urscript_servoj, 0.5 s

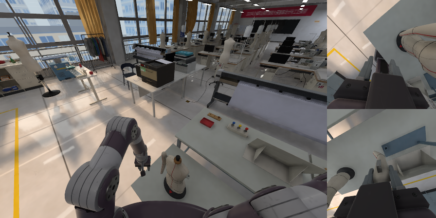R joints 77 26 43 92 0 18 -23, 138 -530 403, 0 0 -100, -82 -58 0, 42. L joints -9 25 44 101 1 10 10, 365 139 396, 0 0 -100, 4 -100 0, 47. Torso joints 987. Base. Camera 28 0 1176, 79 2 -61, 3 -100 0
servoj([1.3479, 0.4619, 0.7588, 1.6099, 0.0064, 0.3076, -0.3991]) # right
rq_move(142) # right
servoj([-0.1558, 0.4320, 0.7656, 1.7691, 0.0153, 0.1748, 0.1759]) # left
rq_move(127) # left
set_torso([0.987])
set_base([0.000, 0.000, 0.0000])

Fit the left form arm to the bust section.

servoj([1.1897, 0.3871, 0.8026, 1.7048, 0.0079, 0.2424, -0.5584]) # right
rq_move(172) # right
servoj([-0.1565, 0.4321, 0.7654, 1.7689, 0.0171, 0.1753, 0.1750]) # left
set_base([0.000, 0.000, 0.0001])
